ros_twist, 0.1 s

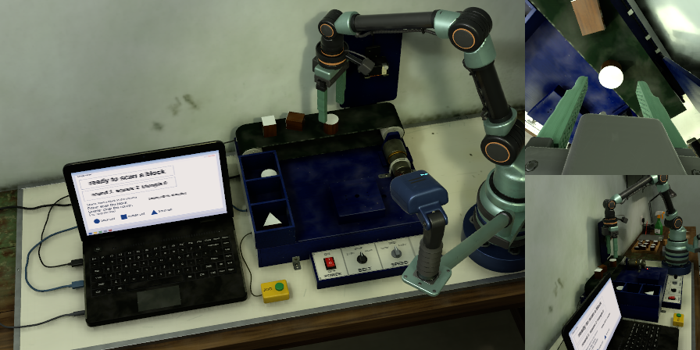R 431 21 132, 0 0 -100, 0 -100 0, 61. Camera -322 1237 1482, 42 -53 -74, -82 -58 -5

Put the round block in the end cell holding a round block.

twist: {linear: {x: 0.000, y: -0.001, z: -0.006}, angular: {x: 0.00, y: 0.00, z: 0.57}}
gripper: {position: 0.061}
